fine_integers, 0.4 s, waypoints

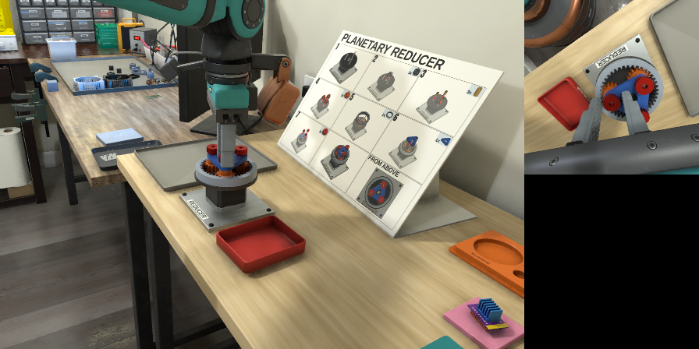R 480 236 112, 0 0 -100, 19 98 0, 30. Camera 255 -378 394, 39 81 -43, 91 -41 5
47970,23573,11195,-3048,-31244,54,2965

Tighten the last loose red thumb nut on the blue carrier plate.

47941,23602,11264,13563,-28304,-41,2965
